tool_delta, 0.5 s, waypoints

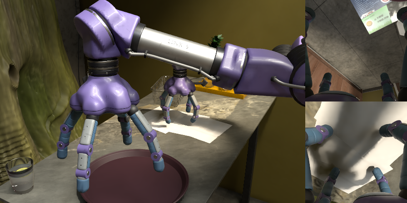R 112 626 1346, 0 100 0, -64 0 -77, 128, tips 0 -74 179, 74 0 179, 0 74 179, -74 0 179. L -95 380 602, 1 99 -12, 29 11 95, 195, tips 0 110 179, 110 0 179, 0 -110 179, -110 0 179. Camera 660, 0 39 92, 100 1 0

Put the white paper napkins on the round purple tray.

R504499523501500500501t500500500i500500500m500500500r500500500
